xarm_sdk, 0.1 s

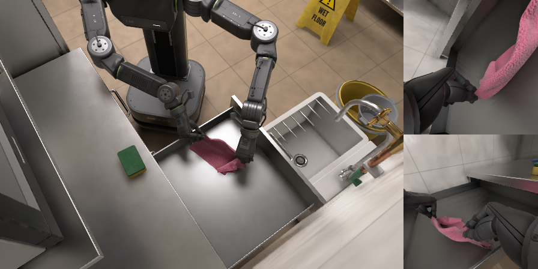R 556 323 90, 2 75 -66, 100 -2 0, 0, tips 13 32 106, 19 41 105, 7 41 107, -8 36 47, -18 35 43. L 605 494 59, 11 25 -96, -96 28 -4, 0, tips 13 -37 105, 22 -42 106, 4 -35 104, -8 -35 49, -18 -34 44. Camera 1042 416 1141, -42 -8 -90, -18 98 0
right.set_servo_cartesian([555.8, 323.5, 90.4, -179.8, -48.5, 88.5])
right.set_gripper_position(0)
right.move_thumb(12.7, 31.5, 105.7)
right.move_index(19.1, 41.1, 105.2)
right.move_middle(7.0, 41.5, 106.8)
right.move_ring(-8.2, 35.8, 47.0)
right.move_little(-18.4, 35.0, 42.9)
left.set_servo_cartesian([605.4, 494.5, 59.3, -177.5, 15.7, -105.3])
left.set_gripper_position(0)
left.move_thumb(13.1, -36.8, 105.4)
left.move_index(22.4, -42.3, 105.5)
left.move_middle(4.3, -34.6, 104.1)
left.move_ring(-8.2, -35.2, 48.5)
left.move_little(-18.3, -34.2, 43.9)

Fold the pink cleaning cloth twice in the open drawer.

right.set_servo_cartesian([562.5, 319.9, 107.5, -179.8, -49.0, 88.6])
right.move_thumb(13.8, 52.2, 98.1)
right.move_index(17.4, 33.0, 101.2)
right.move_middle(3.6, 31.0, 100.7)
right.move_ring(-8.3, 35.2, 47.5)
right.move_little(-17.9, 34.3, 42.9)
left.set_servo_cartesian([617.4, 489.8, 94.6, -177.6, 23.1, -103.9])
left.move_thumb(13.0, -46.7, 102.3)
left.move_index(18.8, -35.1, 102.5)
left.move_middle(4.3, -34.1, 103.9)
left.move_ring(-8.3, -35.2, 48.5)
left.move_little(-17.7, -35.1, 43.1)
